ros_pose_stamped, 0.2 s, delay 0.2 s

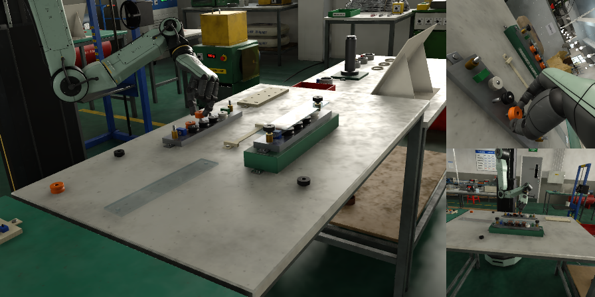R 368 263 56, 8 -34 -94, 99 11 5, 13, tips 20 32 149, 21 75 150, 8 54 75, -13 52 67. Base. Camera 1269 -639 435, -63 69 -37, 76 65 -6
pose: {position: {x: 0.3679, y: 0.2633, z: 0.0557}, orientation: {x: 0.661, y: 0.729, z: -0.100, w: 0.147}}
gripper: {position: 0.0134}
thumb: {thumb_x: 0.0196, thumb_y: 0.0316, thumb_z: 0.1489}
index: {index_x: 0.0209, index_y: 0.0746, index_z: 0.1499}
middle: {middle_x: 0.0084, middle_y: 0.0537, middle_z: 0.0753}
ring: {ring_x: -0.0134, ring_y: 0.0521, ring_z: 0.0667}
base: {forward: 0.0000, left: 0.0000, turn_left: 0.000}

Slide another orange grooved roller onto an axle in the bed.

pose: {position: {x: 0.3672, y: 0.2628, z: 0.0550}, orientation: {x: 0.661, y: 0.729, z: -0.099, w: 0.147}}
gripper: {position: 0.0001}
thumb: {thumb_x: 0.0201, thumb_y: 0.0417, thumb_z: 0.1469}
index: {index_x: 0.0220, index_y: 0.0651, index_z: 0.1471}
middle: {middle_x: 0.0084, middle_y: 0.0537, middle_z: 0.0755}
ring: {ring_x: -0.0134, ring_y: 0.0521, ring_z: 0.0677}
base: {forward: 0.0001, left: 0.0000, turn_left: 0.000}
